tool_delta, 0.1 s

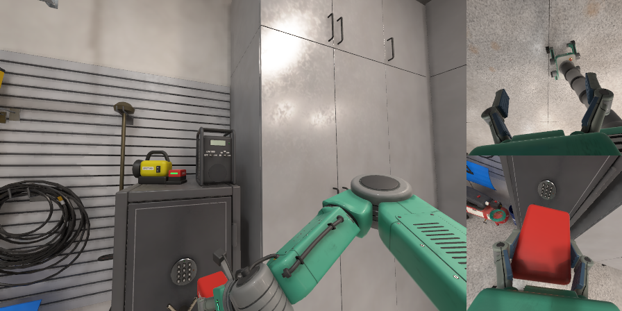R -38 338 411, -38 57 73, 88 0 47, 77. L -344 321 51, 0 100 0, 87 0 50, 116. Base. Head -30 -3. Camera 672, 0 -5 100, 100 0 0

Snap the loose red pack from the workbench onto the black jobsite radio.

R549515470497503502490 L500500500500500500500 E500500
